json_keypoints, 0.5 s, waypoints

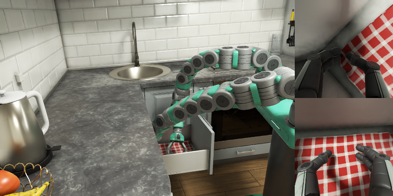R 576 -153 445, 4 58 -82, 98 13 14, 60, tips 0 -39 146, 12 38 147, -12 37 146. L 790 -77 425, 33 -10 -94, -54 -84 -10, 10, tips 0 13 142, 12 -14 144, -12 -14 144. Camera 598 1085 1324, 11 -93 -36, -99 -9 -6
{"right": {"points": [571.5, -222.5, 543.2, 537.3, -158.4, 439.7, 615.5, -147.9, 451.1], "thumb": [0.0, -39.1, 145.7], "index": [11.5, 37.8, 146.8], "middle": [-11.5, 37.4, 146.4]}, "left": {"points": [751.1, -65.0, 537.5, 782.3, -89.2, 423.2, 798.4, -64.3, 426.2], "thumb": [0.0, 12.7, 142.2], "index": [11.5, -14.4, 144.1], "middle": [-11.5, -13.9, 144.3]}}

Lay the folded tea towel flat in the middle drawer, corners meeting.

{"right": {"points": [571.5, -222.4, 543.2, 537.4, -158.4, 439.7, 615.5, -147.9, 451.1], "thumb": [0.0, -38.3, 145.6], "index": [11.5, 37.7, 146.8], "middle": [-11.5, 38.5, 146.5]}, "left": {"points": [751.2, -65.1, 537.6, 776.9, -97.8, 422.3, 804.1, -55.8, 427.4], "thumb": [0.0, 25.4, 145.8], "index": [11.5, -24.2, 146.9], "middle": [-11.5, -24.3, 147.1]}}
